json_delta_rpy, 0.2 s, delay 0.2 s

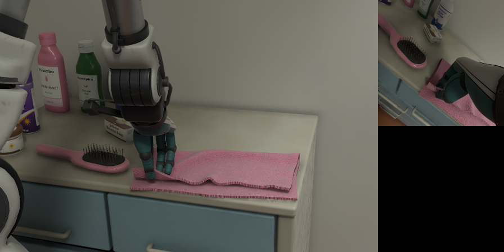R 686 -155 862, -3 0 -100, 99 14 -3, 1, tips 14 38 124, 21 54 127, 4 55 125, -13 56 122. Camera -103 -496 1305, 88 29 -38, 30 -95 -4

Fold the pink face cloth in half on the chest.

{"arm": {"position": {"x": -5.6, "y": -0.5, "z": 5.0}, "rotation": {"roll": 0.1, "pitch": 1.5, "yaw": -0.1}, "grip": 0.21, "thumb": {"thumb_x": -0.6, "thumb_y": 2.4, "thumb_z": 0.4}, "index": {"index_x": -0.4, "index_y": -1.7, "index_z": -0.4}, "middle": {"middle_x": 0.4, "middle_y": -1.5, "middle_z": -0.4}}}
